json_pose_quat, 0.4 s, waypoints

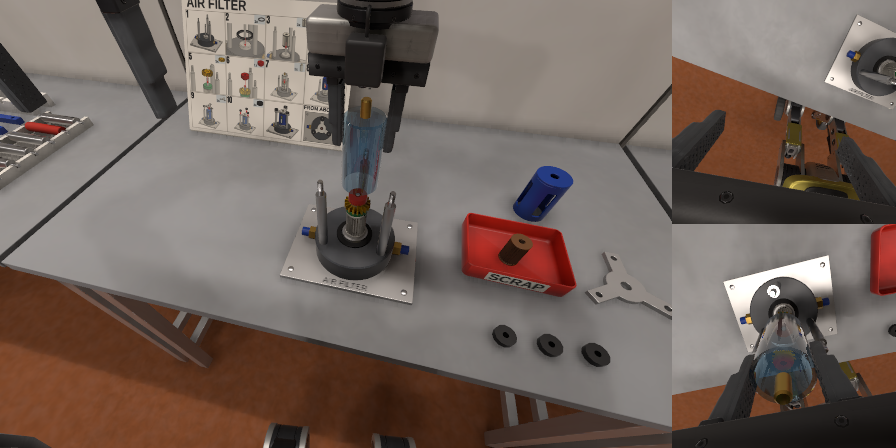R 416 0 234, 0 0 -100, -14 -99 0, 50. L 331 229 314, 0 0 -100, 0 -100 0, 110. Base. Head 5 50. Camera 117 7 427, 64 6 -77, 9 -100 0
{"right": {"position": [0.416, 0.000, 0.234], "rotation": [0.001, -0.997, 0.072, 0.001], "gripper": 0.050}, "left": {"position": [0.331, 0.229, 0.314], "rotation": [0.000, 1.000, 0.000, 0.000], "gripper": 0.110}, "base": [0.000, 0.000, 0.000], "head": [0.086, 0.873]}

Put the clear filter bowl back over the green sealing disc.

{"right": {"position": [0.416, 0.000, 0.223], "gripper": 0.030}, "head": [0.086, 0.871]}
